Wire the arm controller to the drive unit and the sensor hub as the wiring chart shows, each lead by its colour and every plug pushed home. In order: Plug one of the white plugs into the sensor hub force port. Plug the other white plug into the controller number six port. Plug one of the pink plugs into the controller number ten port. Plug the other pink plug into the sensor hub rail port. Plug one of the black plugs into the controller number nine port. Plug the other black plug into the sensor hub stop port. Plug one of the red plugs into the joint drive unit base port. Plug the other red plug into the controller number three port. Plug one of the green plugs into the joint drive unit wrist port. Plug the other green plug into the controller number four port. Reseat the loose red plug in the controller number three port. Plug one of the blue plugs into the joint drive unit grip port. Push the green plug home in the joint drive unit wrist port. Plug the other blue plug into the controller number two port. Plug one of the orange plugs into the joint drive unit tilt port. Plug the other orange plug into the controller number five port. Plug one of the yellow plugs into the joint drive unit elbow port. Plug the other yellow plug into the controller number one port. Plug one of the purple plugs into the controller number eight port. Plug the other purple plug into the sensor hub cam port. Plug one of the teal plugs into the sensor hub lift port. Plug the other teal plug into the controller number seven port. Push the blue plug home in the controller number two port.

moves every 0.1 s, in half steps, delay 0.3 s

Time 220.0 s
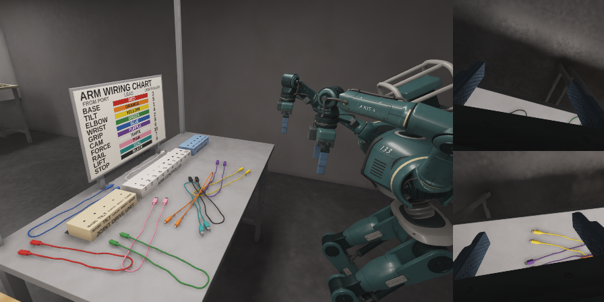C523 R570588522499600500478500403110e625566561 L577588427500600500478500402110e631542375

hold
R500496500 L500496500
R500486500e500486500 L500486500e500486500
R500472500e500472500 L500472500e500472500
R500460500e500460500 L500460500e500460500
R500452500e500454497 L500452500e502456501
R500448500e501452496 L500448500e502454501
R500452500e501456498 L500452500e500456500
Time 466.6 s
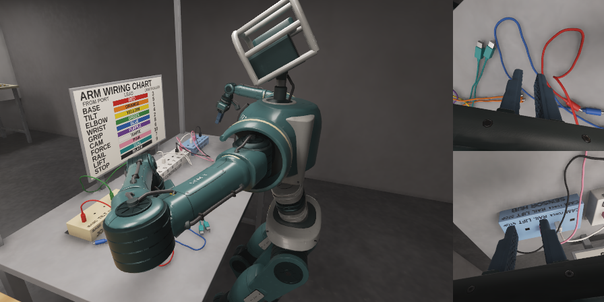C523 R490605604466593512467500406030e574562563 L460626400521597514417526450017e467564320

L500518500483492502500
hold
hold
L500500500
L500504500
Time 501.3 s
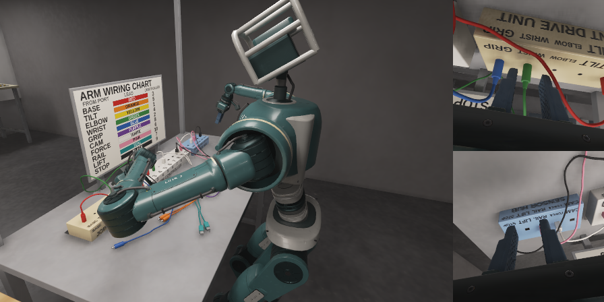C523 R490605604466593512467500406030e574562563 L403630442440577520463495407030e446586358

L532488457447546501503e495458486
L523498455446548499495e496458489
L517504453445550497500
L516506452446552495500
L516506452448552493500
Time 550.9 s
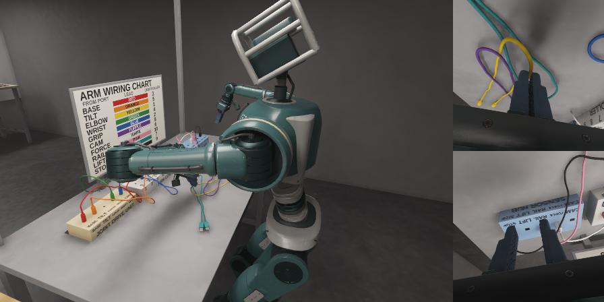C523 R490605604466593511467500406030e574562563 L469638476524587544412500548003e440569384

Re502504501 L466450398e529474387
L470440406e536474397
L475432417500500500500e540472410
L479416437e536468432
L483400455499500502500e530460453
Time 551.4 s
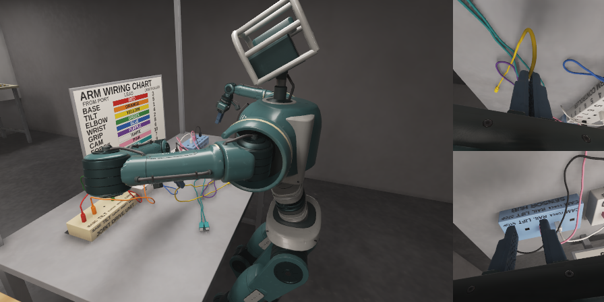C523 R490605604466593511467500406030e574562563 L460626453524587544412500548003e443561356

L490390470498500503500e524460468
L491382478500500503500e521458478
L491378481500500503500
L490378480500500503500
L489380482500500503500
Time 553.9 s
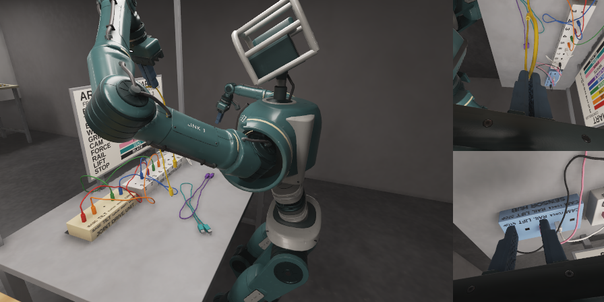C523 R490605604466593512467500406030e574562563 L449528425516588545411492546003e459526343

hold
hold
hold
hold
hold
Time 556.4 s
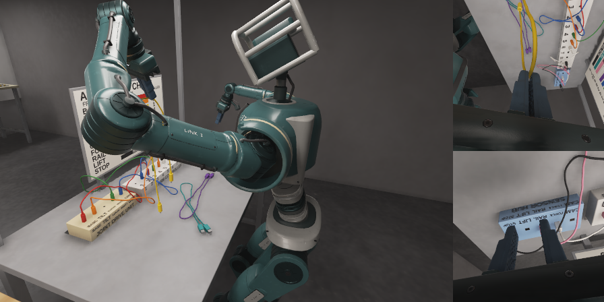C523 R490605604466593512467500406030e574562563 L447537426516588545420484558003e457530341

L494602451483534522500
L497600440479530519500
L496600432477528518500
L497602430475528517500
L498600432474528515500
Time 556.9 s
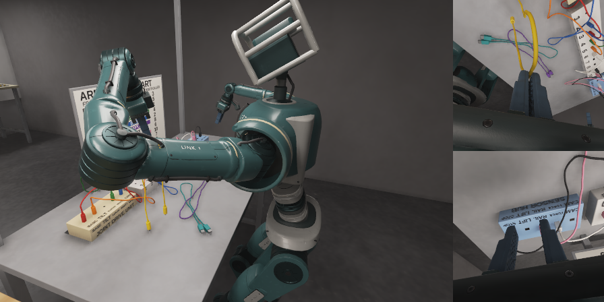C523 R490605604466593512467500406030e574562563 L443563419512593534454474585003e457542334

L502598434475526514500e524526471
L502596434477524511500
L503594432481520509500
L504594431486514505500
L503592432490508503500
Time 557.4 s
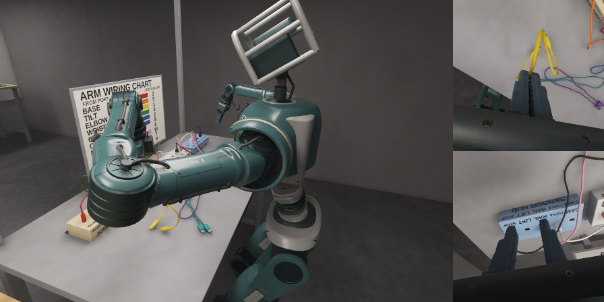C523 R490605604466593511467500406030e574562563 L443592400503600509482491598003e463551325

L502592434494504501500
L501594431
L500596426
L500594426
L502590430
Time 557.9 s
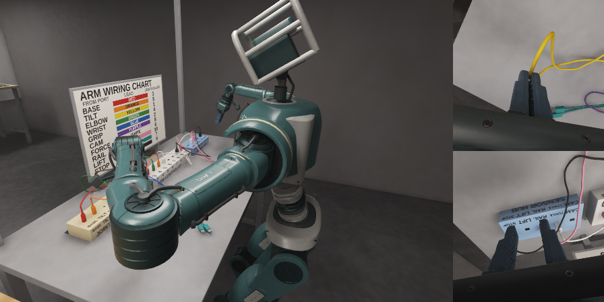C523 R490605604466593511467500406030e574562563 L443617382500600500492500600003e474560315

L503582435
L503572442
L501556456
L498540469
L498522483
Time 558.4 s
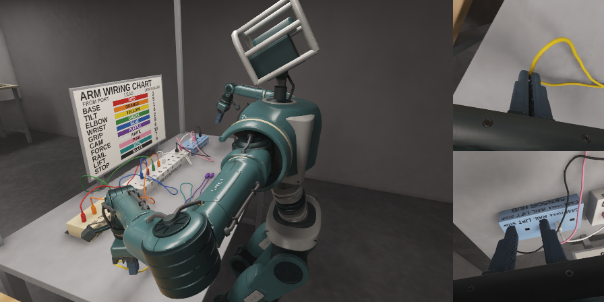C523 R490605604466593511467500406030e574562563 L443640364500600500492500600003e487563308

L499506494
hold
hold
hold
hold
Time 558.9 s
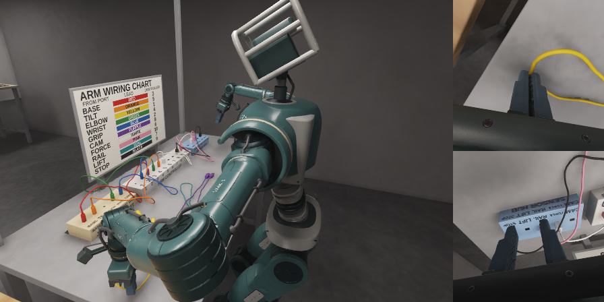C523 R490605604466593512467500406030e574562563 L443648358500600500492500600003e490563307

L500500500500502500537
hold
hold
hold
hold
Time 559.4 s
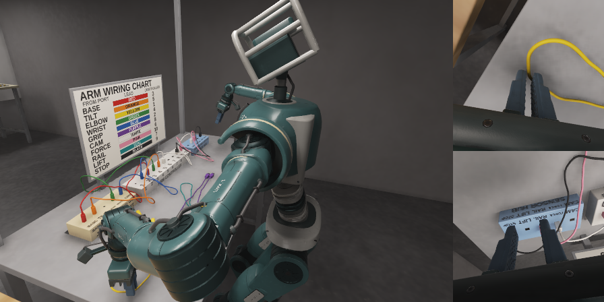C523 R490605604466593512467500406030e574562563 L443648358500600500493500600013e490563307

hold
L500492500
L499476502
L499458502502500501500
L499444502502502501500
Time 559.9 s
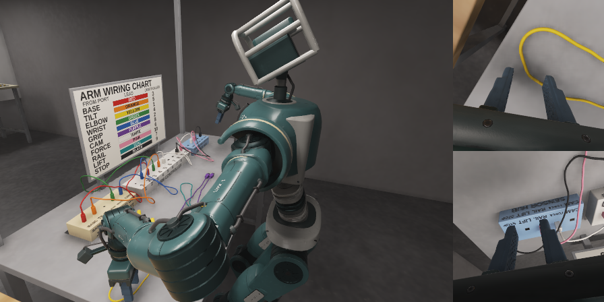C523 R490605604466593512467500406030e574562563 L443648358500600500493500600040e490563307

L496432512503506502500
L491426526505512506500
L485430551510520510488
L482440579516530515500
L478452601519538519500
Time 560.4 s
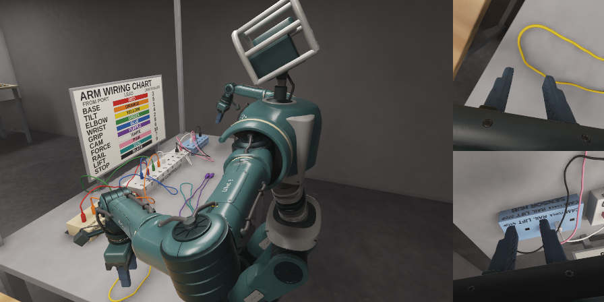C523 R490605604466593512467500406030e574562563 L443636359499600501495499600040e494562306

L473462614519540524500
L471472623518540526500
Re500502500 L470484627517542528500e425494537
L472498629516542532500
L470512627515540534500
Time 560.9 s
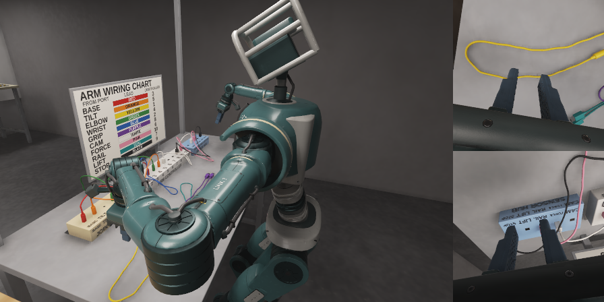C523 R490605604466593512467500406030e574562563 L437620383485597519527486595028e486562308

L471528626515538534500
L469536622513536537500
L473546607509532534500
L477554585509528529500
L480552560506520522500
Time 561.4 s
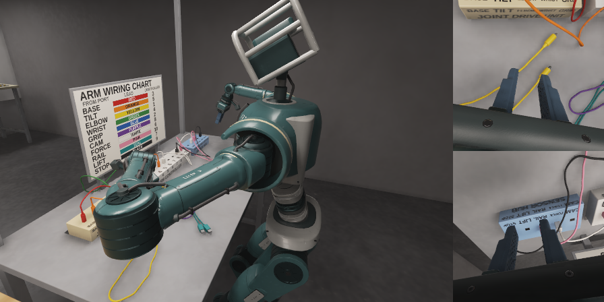C523 R490605604466593512467500406030e574563563 L430623417469586539563488577028e466563321

L486546539504514518500
L491532523
L495516506502502504500
hold
hold
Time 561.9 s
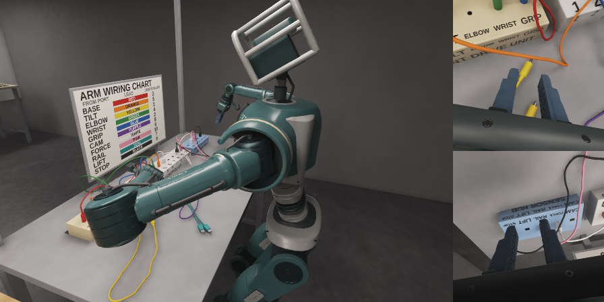C523 R490605604466593512467500406030e574563563 L425635435460576551578499562028e454571335

L500500500
L498512503500502500500
L491532508497506500500
L485550514497508500500
L482556521498506499500
L485552521500504500500
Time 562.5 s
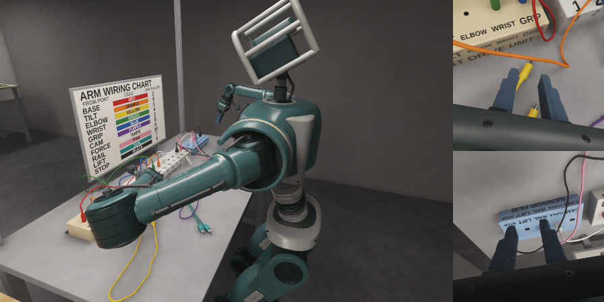C523 R490605604466593512467500406030e574563563 L424636436460576552579499561028e454573336

L491538516
L495520506
L499506502500500500500
hold
L500502500500500500472
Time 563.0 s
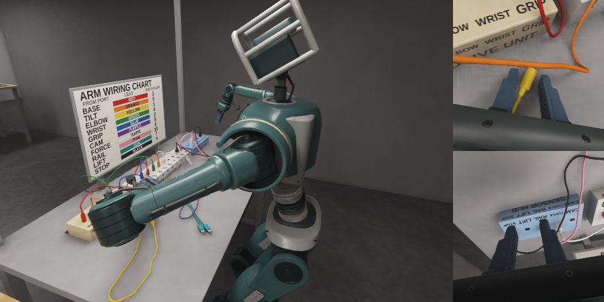C523 R490605604466593512467500406030e574563563 L421649440463576553582500558028e451578342

hold
hold
hold
hold
hold
hold
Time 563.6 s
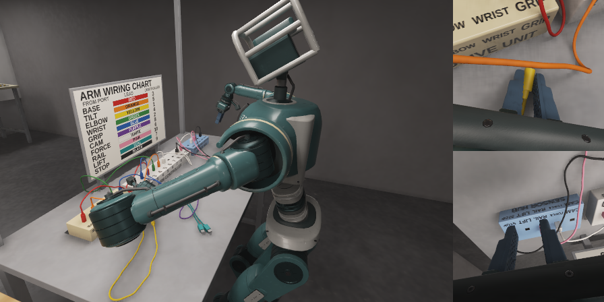C523 R490605604466593512467500406030e574563563 L421650440463576553582500557013e451579343

hold
L500488497500498497500
L503474492501494496500
L509456492504490495500
L514452485506484492500
L518454479512472487500
L523464472517460480500
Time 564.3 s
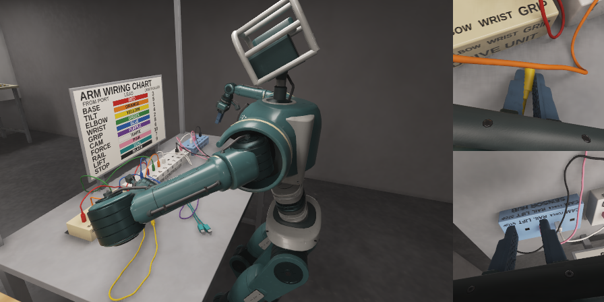C523 R490605604466593512467500406030e574563563 L421647440463577552581499559013e451577342

L532476467521450475500
L535484463523444472500
L533488462526440472500
L532488464529438471500
L528482469530438473500
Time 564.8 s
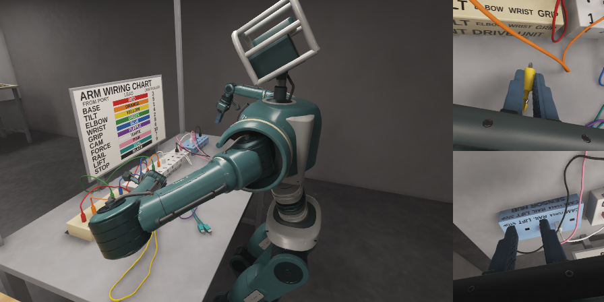C523 R490605604466593511467500406030e574563563 L428637432458576549554477581013e456576333

L522476474530438473500e518496479
L510466480532440474500
L498456489532440474500
L492450494533440475500
L488450499534440478500
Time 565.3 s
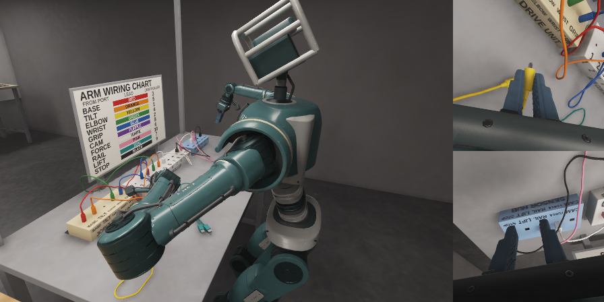C523 R490605604466593512467500406030e574563563 L434632424451575544496448585013e463578326

L486450499534440478500
L483450500537440477500
L480454503538440479500
L476462505540440480500
L468474509540442480500
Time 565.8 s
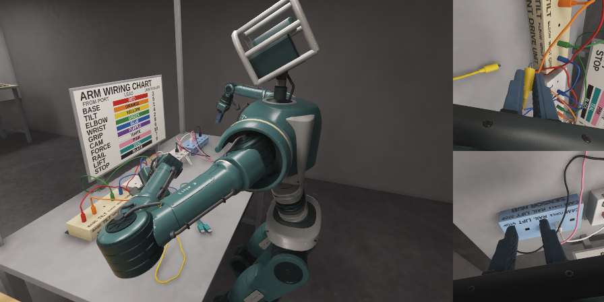C523 R490605604466593512467500406030e574563563 L432619422445574539445433550013e463577326

L459486512540442483500
L451496516540442483500
L445502517542442484500e482522531
L444504516544444485500e486522529
L445506514545444486500e489526529
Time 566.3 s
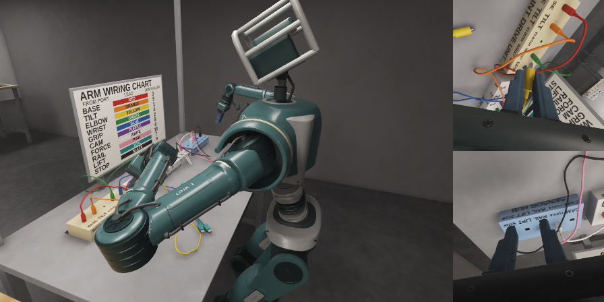C523 R490605604466593512467500406030e574562563 L424611424439571534422438488013e459579330

L446506515545446486500
L449510515545446486500
L453522513543450489500
L459540512539456491500
L467554508533464492500
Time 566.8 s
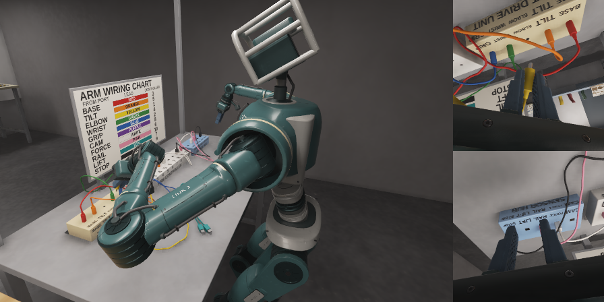C523 R490605604466593512467500406030e574562563 L409613429433568529436466431013e456586339

L475560507529470494500
L485554504521478495500
L492540504514486498500
L496520502
L500508500
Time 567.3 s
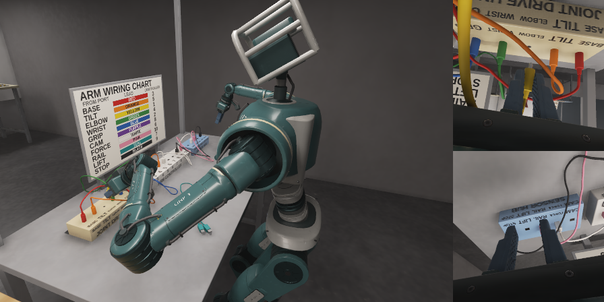C523 R490605604466593512467500406030e574562563 L400625431429566525464496407012e457597345

L500502500500500500500
L500500500
hold
hold
hold
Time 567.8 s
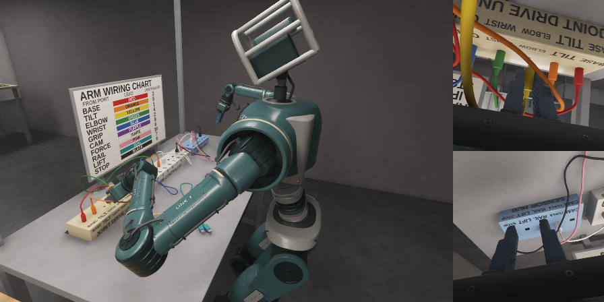C523 R490605604466593512467500406030e574562563 L399629432428565525468500405012e459601346

hold
hold
hold
hold
hold
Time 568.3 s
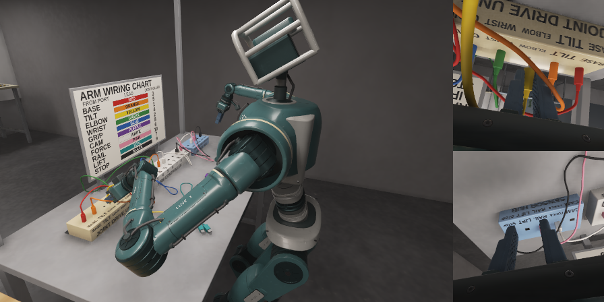C523 R490605604466593512467500406030e574562563 L399629432428565525468500405012e459601346

hold
hold
hold
hold
hold
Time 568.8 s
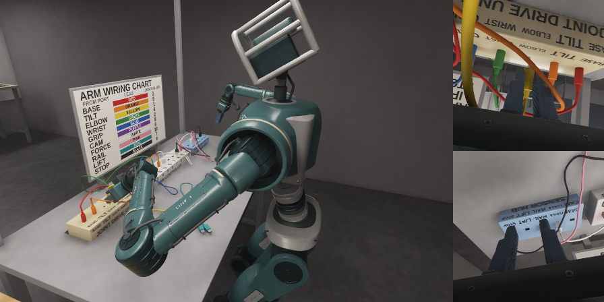C523 R490605604466593512467500406030e574562563 L399629432428565525468500405012e459601346

hold
hold
hold
hold
hold
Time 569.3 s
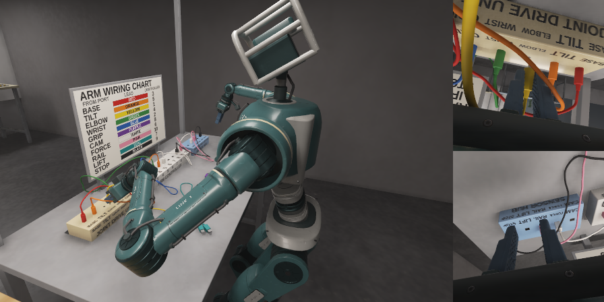C523 R490605604466593512467500406030e574562563 L399629432428565525468500405012e459601346

hold
hold
L492506504
L484510508
L478514509
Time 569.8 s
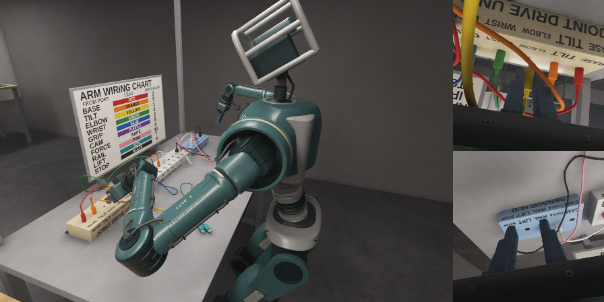C523 R490605604466593512467500406030e574562563 L399629432428565525468500405012e459601346

L477514511e492500514
L480512510e492498514
L481510509e493500512
L488508503
L495508504
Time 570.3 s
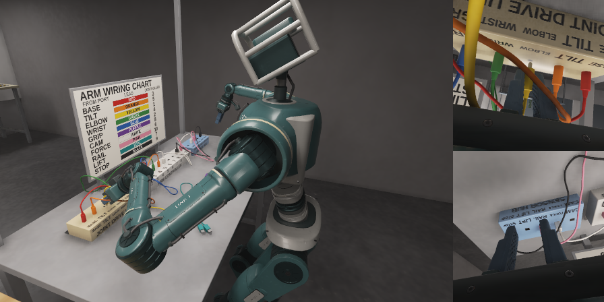C523 R490605604466593512467500406030e574562563 L395632434428565525468500405012e458601348

L500508500
L503508500500498500500
L500508500
L498512503
L499514502
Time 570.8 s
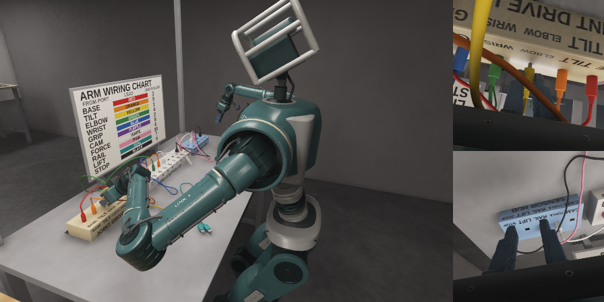C523 R490605604466593512467500406030e574562563 L393634435428564525468500405012e457602350

L500516500
L502520501
L502522501
L502526501
L502526501
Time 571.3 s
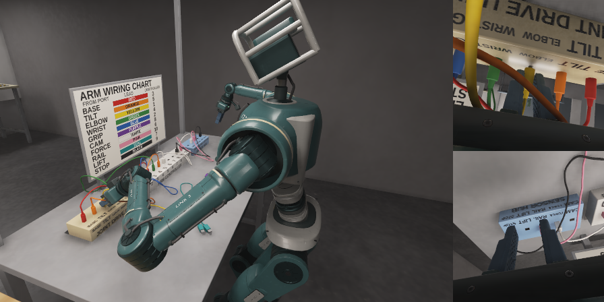C523 R490605604466593512467500406030e574562563 L392635435427564524469500405013e457603351

hold
hold
hold
L497502500500500500500
hold
hold
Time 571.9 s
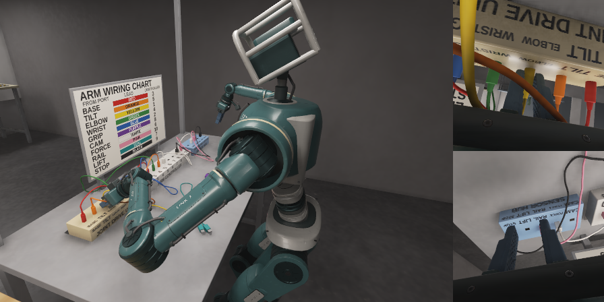C523 R490605604466593512467500406030e574562563 L392636435426563524469500405013e458603351

hold
L500500500
hold
hold
hold
